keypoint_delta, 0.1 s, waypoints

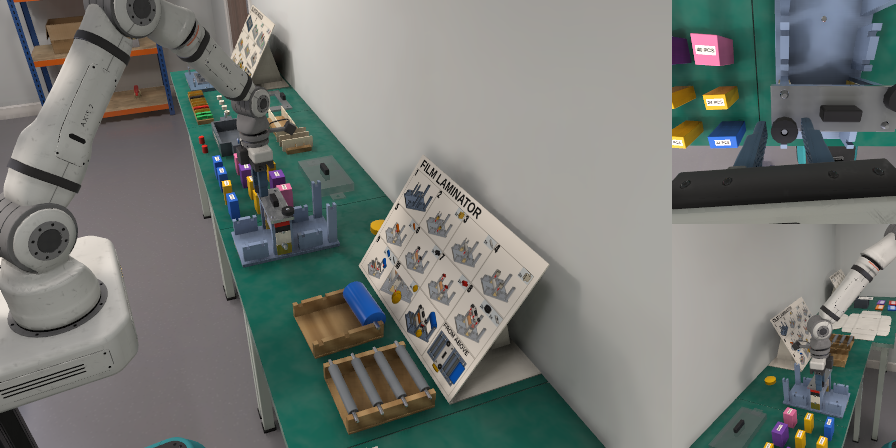R -203 659 1184, 0 100 0, 42 0 -91, 39. Base. Camera 789, -1 55 84, 100 3 0

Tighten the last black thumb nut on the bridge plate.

R500500500498500475503500526 B500500500
